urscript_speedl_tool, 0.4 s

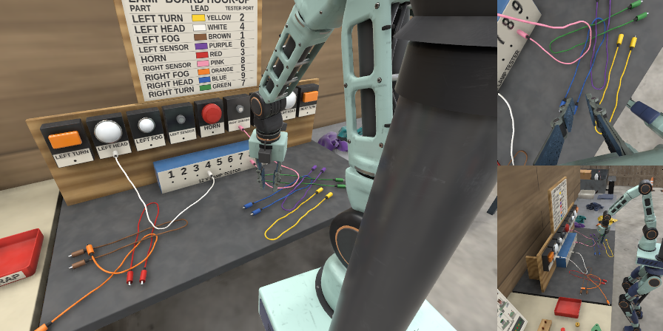R 59 454 641, 5 98 19, 96 0 -28, 28. Base. Camera 558, -1 52 86, 100 1 0

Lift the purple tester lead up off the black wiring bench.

speedl(in_tool([0.032, 0.086, 0.072, -0.01, -0.02, 0.04]), a=5)
rq_move(204)
set_base([0.000, 0.000, 0.000])
